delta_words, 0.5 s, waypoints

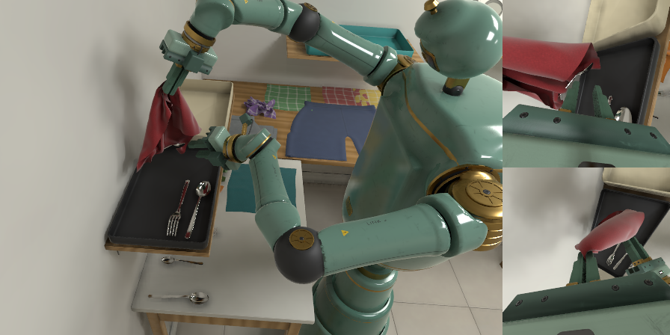R -165 413 705, -51 86 -10, 77 50 40, 3. L -111 591 704, -76 45 47, 50 87 -1, 26. Base. Camera 1028, 4 68 73, 100 -5 0

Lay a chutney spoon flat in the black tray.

R right 0 open 1 L left 14 down 8 away 23 tipnear 24 cw 6 tipleft 19 B500500500
